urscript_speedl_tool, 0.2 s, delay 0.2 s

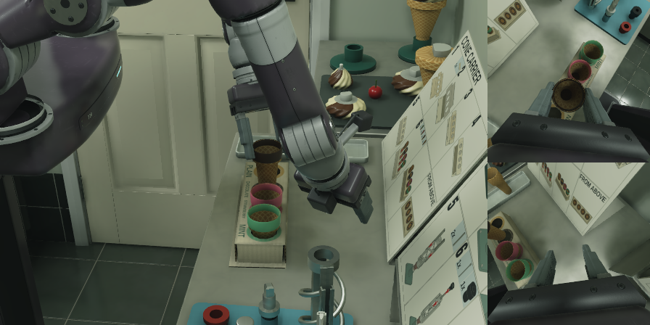R 143 633 929, 32 82 48, 82 0 -57, 52. L 24 650 1142, 17 84 -51, -95 0 -31, 55. Base. Camera 777, -1 51 86, 100 3 0

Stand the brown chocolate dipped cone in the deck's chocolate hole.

speedl(in_tool([0.000, 0.000, 0.000, 0.00, 0.00, 0.00]), a=5) # right
rq_move(113) # right
speedl(in_tool([-0.058, 0.000, 0.086, 0.03, 0.01, 0.02]), a=5) # left
rq_move(112) # left
set_base([0.000, 0.000, 0.00])
